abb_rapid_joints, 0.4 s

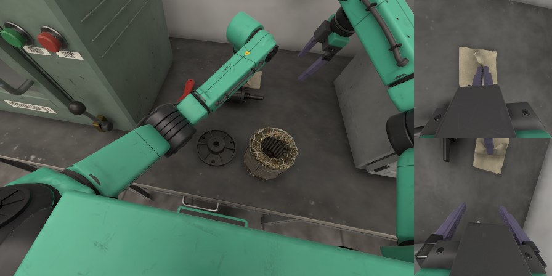R joints 85 28 -64 60 77 -91 -65, 638 -201 105, 21 19 -96, 97 4 22, 80. L joints 58 -12 -36 56 18 -79 45, 653 -46 39, 48 -22 -85, 3 -96 27, 3. Torso joints 640. Camera 120 11 455, 48 10 -87, 19 -98 0
T_ROB_R: MoveAbsJ [84.7,28.5,-64.1,59.5,77.3,-91.2,-65.3], vmax, fine, tool0;
T_ROB_R: g_MoveTo 80.0;
T_ROB_L: MoveAbsJ [58.4,-12.5,-36.5,56.2,18.2,-79.0,44.8], vmax, fine, tool0;
T_ROB_L: g_MoveTo 3.0;
Set_torso [640.1];

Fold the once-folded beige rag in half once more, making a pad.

T_ROB_L: MoveAbsJ [58.0,-12.8,-36.6,55.6,18.4,-77.7,45.0], vmax, fine, tool0;
T_ROB_L: g_MoveTo 0.0;
